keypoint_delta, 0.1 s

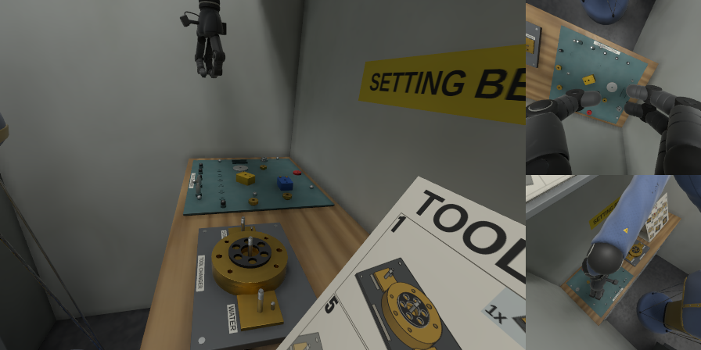R -163 -6 811, 0 100 0, -51 0 86, 36, tips 0 -30 159, 15 28 160, -15 28 160. Camera 328, 2 37 93, 100 -5 0

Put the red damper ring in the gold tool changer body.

R501519500497500505501500497t500500500i500500499m500500499
